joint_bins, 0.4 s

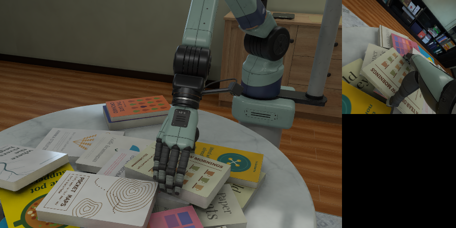R joints -53 44 33 90 -32 18 7, 123 632 80, 0 0 -100, -5 100 0, 96, tips 15 -22 118, 21 120 115, 4 115 120, -13 112 118, -28 109 99. Camera -39 1197 505, 29 -85 -44, -94 -33 1

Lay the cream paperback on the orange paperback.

131 124 131 131 130 130 127 255 127 128 128 128 128 128 128 128 128 128 128 128 128 128 128
